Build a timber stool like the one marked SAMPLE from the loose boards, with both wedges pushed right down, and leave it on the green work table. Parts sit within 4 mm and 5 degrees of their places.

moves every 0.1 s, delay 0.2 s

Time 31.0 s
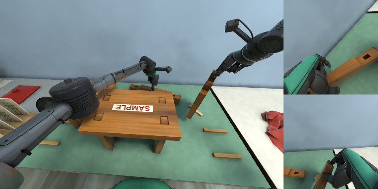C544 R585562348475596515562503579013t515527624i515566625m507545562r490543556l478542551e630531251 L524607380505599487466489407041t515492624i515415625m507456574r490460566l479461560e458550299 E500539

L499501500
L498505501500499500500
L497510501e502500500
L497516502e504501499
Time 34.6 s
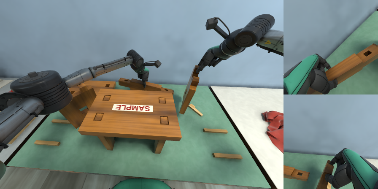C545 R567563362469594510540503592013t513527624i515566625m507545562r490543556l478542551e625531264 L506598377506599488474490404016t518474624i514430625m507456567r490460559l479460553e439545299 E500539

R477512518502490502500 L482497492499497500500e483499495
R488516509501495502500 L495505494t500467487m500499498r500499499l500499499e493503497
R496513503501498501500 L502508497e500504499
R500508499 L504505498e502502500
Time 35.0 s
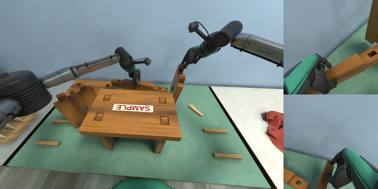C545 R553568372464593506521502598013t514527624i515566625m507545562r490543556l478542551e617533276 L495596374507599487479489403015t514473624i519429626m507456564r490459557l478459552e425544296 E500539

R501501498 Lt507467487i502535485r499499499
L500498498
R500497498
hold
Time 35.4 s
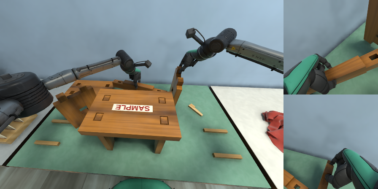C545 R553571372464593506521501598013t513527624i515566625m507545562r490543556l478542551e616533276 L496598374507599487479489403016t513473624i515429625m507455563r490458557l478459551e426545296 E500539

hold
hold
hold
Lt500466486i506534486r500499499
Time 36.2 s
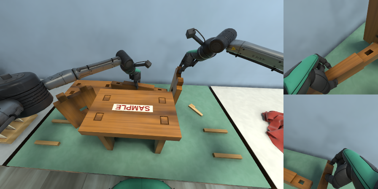C545 R553571372464593506521501598013t513527624i515566625m507545562r490543556l478542551e617534276 L496598374507599487479489403016t516474624i518429626m507455563r490457556l478459551e426545296 E500539

R501500499497501501500 L501497499502500499500
R502503500495501501500 L502498498503499498500t507467487
R503508500493502502500 L504499497503499498500
R503511500493502502500 L506500496503499498500
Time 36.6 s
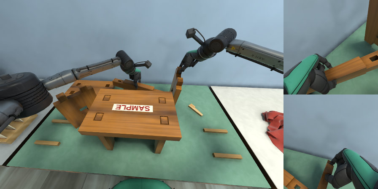C545 R554572373463593503522505598013t514527624i515566625m507545562r490543556l478542551e616534277 L497598374508599489480491402016t513473624i519429626m507455563r490457556l478459551e425545296 E500539

R502511500495501501500 L506500496503500498500
R501508499497501501500 L505499497502500499500
R500505498 L504498498t507467486
R500505498 L503498498
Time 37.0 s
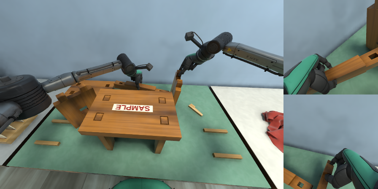C545 R555577373462592498523512597013t514527624i515566625m507545562r490543556l478542551e615535278 L499599373511599493480495402016t514473624i519429626m507455563r490457556l478459551e424546295 E500539

hold
L501498500
hold
hold
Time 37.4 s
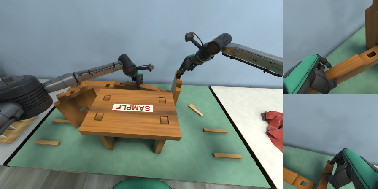C544 R555577373461592498524512596013t515527624i515566625m507545562r490543556l478542551e615535279 L500599373511599493480495402016t517474624i518429626m507455563r490457556l478459551e425547296 E500539

hold
hold
L502497501
L503497501501500501500
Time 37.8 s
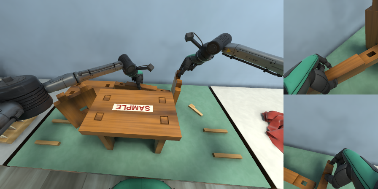C544 R555577373461592498524512596013t515527624i515566625m507545562r490543556l478542551e615535279 L500599373511599493480495402016t517474624i518429626m507455563r490457556l478459551e425547296 E500539

L506496501
L509496501500500501500
L510497501500499501500
L510498499
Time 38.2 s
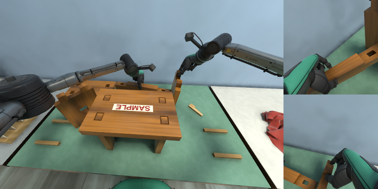C544 R555577373461592498524512596013t515527624i515566625m507545562r490543556l478542551e615535279 L502599373510599494480496402016t517474624i518429626m507455563r490457556l478459551e427546296 E500539

L507498498t506467487
L504498498
L502498499
hold
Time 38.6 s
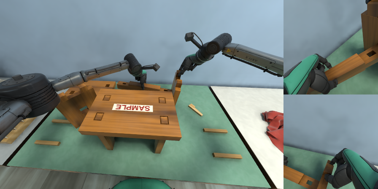C544 R554577373461592498524512596013t515527624i515566625m507545562r490543556l478542551e615535279 L506598373509599494481496402016t518474624i518429626m507455563r490457556l478459551e430546298 E500539

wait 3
L503498499
L507498498
L513498497
L517498496
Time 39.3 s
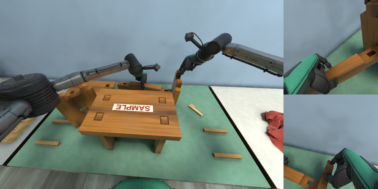C544 R555577373461592498524512596013t515527624i515566625m507545562r490543556l478542551e615535278 L507598373509599494481496402016t518474624i518429626m507455563r490457556l478459551e431546298 E500539

L520498495500500499500
L521498495e513499502
L521498495e513496502
L519498495501500500500
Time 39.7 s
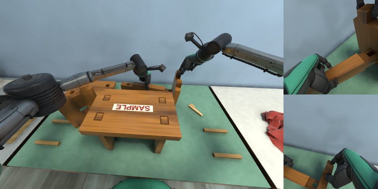C544 R555577373461592498524512596013t515527624i515566625m507545562r490543556l478542551e615535279 L513599371509599494481496402016t518474624i518429626m507455563r490457556l478459551e435547299 E500539

L516498495
L513498496
L508498498500500499500
L504498499
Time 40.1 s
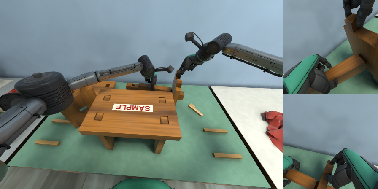C544 R555577373461592498524512596013t515527624i515566625m507545562r490543556l478542551e615535279 L521599369509599494480496402016t518474624i518429626m507455563r490457556l478459551e441546300 E500539

L502498500
L501498500500500500500
L501498499
hold
L501500499t504474491i501529490
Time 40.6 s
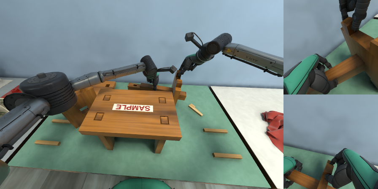C544 R555577373461592498524512596013t515527624i515566625m507545562r490543556l478542551e615535278 L524599369510599494480496402016t518474624i518429626m507455563r490457556l478459551e443546300 E500539

L501499499t501491498i499510498
Lt500501500i501500500
Lt501501500i501499500
L500498500t501501500i501498500
R501505498498500499500 Lt501502500i501499500
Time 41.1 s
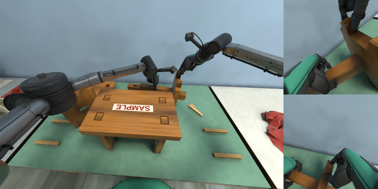C544 R555577373461592498524512596013t515527624i515566625m507545562r490543556l478542551e615535278 L524599369510599494480496402018t516475624i517428626m507455563r490457556l478459551e443546300 E500539

Lt500507500i501495500m500501502r500501501l500501501
R502504498 L499497500t499512500i499489500m500501506r500501502l501502503
R504504498 L499493500t498512500i498489500m500502507r500502506l501502505
R506505497 L500485501i498495500m500501507r500501504
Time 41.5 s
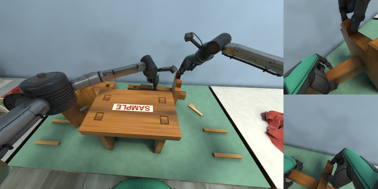C544 R554577373462592498524512596013t515528624i515566625m507545562r490543556l478542551e615535279 L524598369510599494480496402023t517478624i518425626m507455563r490457556l478459551e443546300 E500539

R509505496 L499479501500501500500t499503500i498500499m500500505r500502504
R510505496 L495476499501505501500m500499504r500502503l500500502
R509505496 L490477497502509501500r500501503
R506505497 L484480494504515501500l500500502e473491497
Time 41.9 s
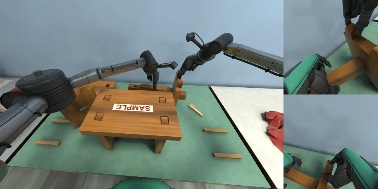C544 R557577373462592498523512596013t515527624i515566625m507545562r490543556l478542551e616535277 L523591369510599494479496402038t516490624i516416626m507457572r490460562l479461556e441543300 E500539

L478482492505521501500r500499502
R502505498 L473485490506525501500l501500502
L470486489506526501500
L468486488506526501500
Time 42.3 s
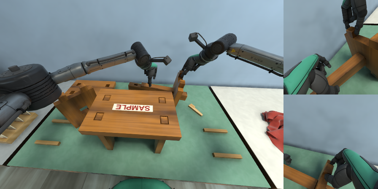C544 R558577372462592498523512597013t515527624i515566625m507545562r490543556l478542551e616535277 L516583367507600498459502409038t515490625i515416625m507456574r490460565l478461558e431541299 E500539

L466486487506527501500
L464487486506527501500
L462487486506526501500
L460488485506526501500e470500479
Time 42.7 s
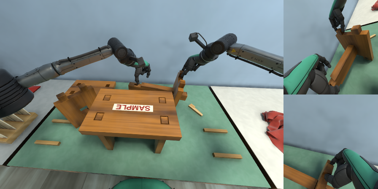C544 R558577372462592498523512597013t515527624i515566625m507545562r490543556l478542551e617535277 L503577362506600507427509432038t515490625i515416625m507456574r490460566l479461560e415541292 E500539

L458489485506527501500
L456488484506527501500
L454490483506527501500
L453490483506527501500
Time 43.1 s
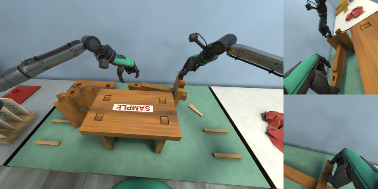C544 R558578373462592498523512597013t515527624i515566625m507545562r490543556l478542551e617535277 L483571354509598516405513471038t515490625i515416625m507456574r490460566l479461560e399542280 E500539

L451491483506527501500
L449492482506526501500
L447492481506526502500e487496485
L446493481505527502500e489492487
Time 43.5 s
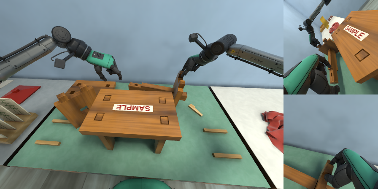C544 R558578373462592498523512596013t515527624i515566625m507545562r490543556l478542551e617535277 L462567347515596523402512512038t515490625i515416625m507456574r490460566l479461560e391543271 E500539

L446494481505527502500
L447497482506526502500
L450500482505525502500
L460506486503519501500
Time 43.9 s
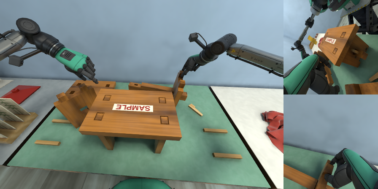C544 R558577372462592498523512596013t515527624i515566625m507545562r490543556l478542551e617535277 L440564338522594526414506550038t515490625i515416625m507456574r490460566l479461560e386540265 E500539

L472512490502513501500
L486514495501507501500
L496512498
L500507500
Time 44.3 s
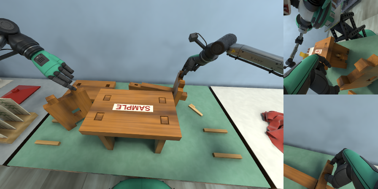C544 R558577372462592498523512596013t516527624i515566625m507545562r490543556l478542551e617535277 L425566333527593525428502569038t515490625i515416625m507456574r490460566l479461560e385541262 E500539

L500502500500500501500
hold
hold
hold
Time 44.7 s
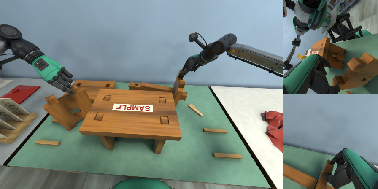C544 R558577372462592498523512596013t516527624i515566625m507545562r490543556l478542551e617535277 L424569332527593525429501571038t515490625i515416625m507456574r490460566l479461560e385541262 E500539

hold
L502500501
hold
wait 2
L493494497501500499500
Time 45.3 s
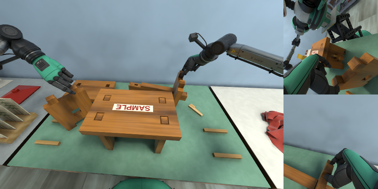C544 R558577372462592498523512596013t516527624i515566625m507545562r490543556l478542551e617535277 L424570333527593525429501571038t515490625i515416625m507456574r490460566l479461560e385541262 E500539

L486490494503500498500
Rt504536484 L481492492504499498500
L481498492503499498500
L488504495502499499500
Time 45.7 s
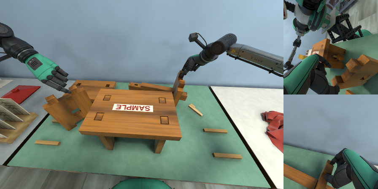C544 R558577372462592498523512596013t516527624i515566625m507545562r490543556l478542551e617535277 L420567331528592528429500571038t515490625i515416625m507456574r490460566l479461560e384541260 E500539

L496508498
L500506499
L501502500
hold
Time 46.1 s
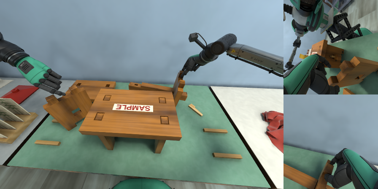C544 R558577372462592498524512596013t515527624i515566625m507545562r490543556l478542551e617535277 L416569329529591531428499570038t515490625i515416625m507456574r490460566l479461560e381540255 E500539

L501500500
hold
L501503500
L501507500
L501514500
L501519500
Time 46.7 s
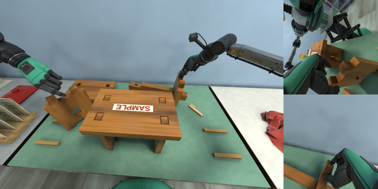C544 R558577372462592498524512596013t515527624i515566625m507545562r490543556l478542551e617535277 L416570329529591531428499570038t515490625i515416625m507456574r490460566l479461560e381540254 E500539

L501521500
L501520500501500499500e499501498
L501516499e498499496
L500510499500500500500
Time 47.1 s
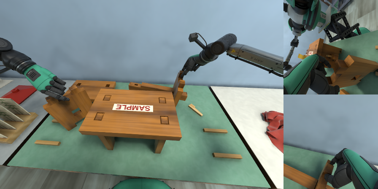C544 R558577372462592498524512596013t515527624i515566625m507545562r490543556l478542551e617535277 L416577329529591530428500570038t515490625i515416625m507456574r490460566l479461560e381542254 E500539

hold
hold
hold
Lt500498500i500503500
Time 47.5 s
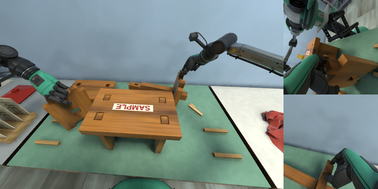C544 R558577372462592498524512596013t515527624i515566625m507545562r490543556l478542551e617535277 L416582329530590531428500570038t515490625i515416625m507456574r490460566l479461560e381542253 E500539

Lt500496500i500506500
Lt500496500
Lt500496500i500505500
Lt500496500i500505500
hold
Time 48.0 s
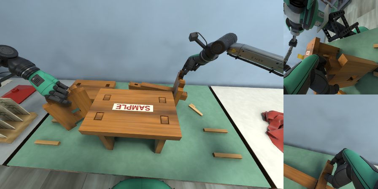C544 R558577372462592498524512596013t515527624i515566625m507545562r490543556l478542551e617535277 L416582329530590531428500570031t515486625i515423625m507456574r490460566l479461560e381542253 E500539

Lt500496500i500504500
Lt500496500i500504500
Lt500496500i500504500
Lt500495500i500504500
Lt500495500i500504500
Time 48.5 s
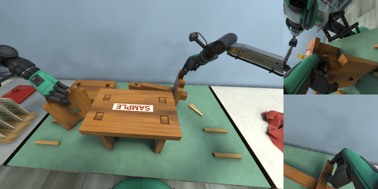C544 R558577372462592498524512596013t515527624i515566625m507545562r490543556l478542551e617535277 L416582329530590531428500570024t515481625i515428625m507456574r490460566l479461560e381542253 E500539

Lt500495500i500504500
Lt500495500i500504500
Lt500495500i500504500
Lt499500500i500504500
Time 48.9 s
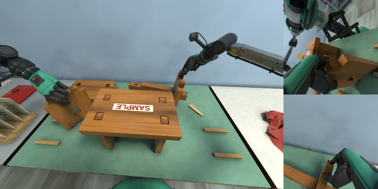C544 R558577372462592498524512596013t515527624i515566625m507545562r490543556l478542551e617535277 L416582329530590531428500570015t515475625i515433625m507456574r490460566l479461560e381542253 E500539

Lt500498500i500501500
Lt501485496i502513496m500500499r500500499l500500499
Lt503471490i504524490m500500497r500500497l500500497
Lt504464485i506532485
L501496500t504466485m500500497r500500497l501500497
L502491501t504465485i507532485m500500497r500500497
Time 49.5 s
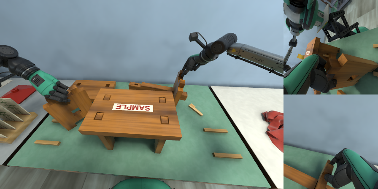C544 R558577372462592498524512596013t515527624i515566625m507545562r490543556l478542551e617535277 L416582329530590531428500570010t515471624i515437625m507456572r490460564l479461558e381542253 E500539

L506481505501498500500m500500497l501499498
L512472510501496500500t502466485m500500497r500500497l500500498
L520466517500494500500
L527467524500492500500m500500497r500499497l500500498
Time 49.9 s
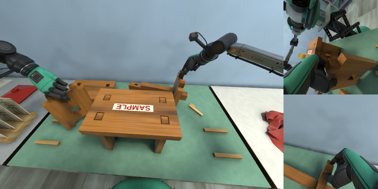C545 R558577372462592498524512596013t515527624i515566625m507545562r490543556l478542551e617535277 L419576331529590532426500568009t516471624i515437625m507456568r490460560l479460554e382541254 E500539

L533473529500491501500
Rt503536484 L536479531501491501500m500500497l500499498
L537484533501491500500
L538488534501491500500m499499498r500499499l500499499e521496529
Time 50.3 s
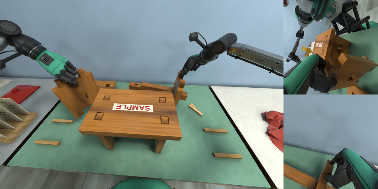C545 R558577372462592498524512596013t515527624i515566625m507545562r490543556l478542551e617535277 L429565342525591534420499559009t516471624i515436625m507456565r490459558l479460552e386541263 E500539

L539493535501491500500e524496530
L539497535501492500500e526497528
L539502534501492501500i507533484r499499499l500499499e527498525
L539505534502491501500e528498524
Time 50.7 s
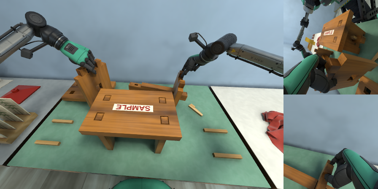C544 R558577372462592498524512596013t515527624i515566625m507545562r490543556l478542551e617535277 L445562357520591537412500548010t516471624i515436625m506455563r490459557l478459551e395540276 E500539

L538511534502491500500e529500522
L536515532501491500500
L533521528501491501500
L530524523502491501500
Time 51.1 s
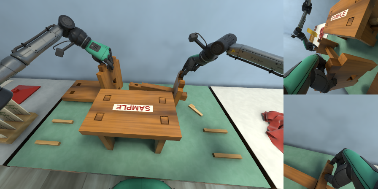C544 R558577372462592498524512596013t515527624i515566625m507545562r490543556l478542551e617535277 L461566372515591539407499537010t516471624i515436625m506455563r490458556l478458551e408540288 E500539

L526523515502493501500
L521519507502496500500
L515513501501498500500
L509507499
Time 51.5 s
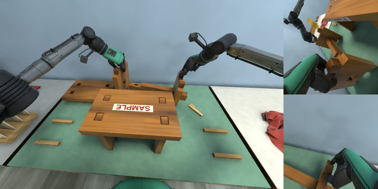C544 R558577372462592498524512596013t515527624i515566625m507545562r490543556l478542551e617535276 L473576381510591541403498526010t516471624i515436625m506455563r490458556l478458551e419542294 E500539

L505500499
hold
hold
hold
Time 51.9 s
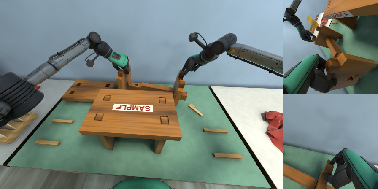C544 R558577372462592498524512596013t515527624i515566625m507545562r490543556l478542551e617535277 L476579382509591541403498525010t516471624i515436625m506455563r490458556l478458551e420544294 E500539

L501499499500501500500
L502500499t501467486r500499500
L505500498500502500500
L507499497500503500500
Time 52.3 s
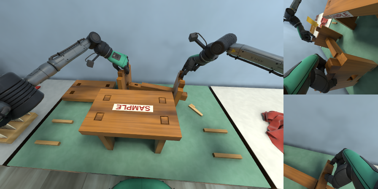C544 R558577372462592498524512596013t515527624i515566625m507545562r490543556l478542551e617535277 L477580382510591541403499526010t516471624i515437625m506455563r490458556l478458550e421545294 E500539

L509499497
L509499498
L509498497
L508498497
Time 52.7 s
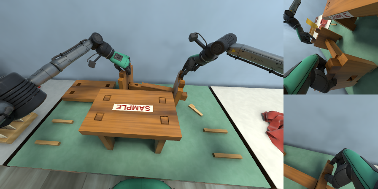C544 R558577372462592498524512596013t515527624i515566625m507545562r490543556l478542551e617535277 L480581381511591541404499528010t516471624i515436625m506455563r490457556l478458550e422545295 E500539

L506498498
L504498499
hold
hold
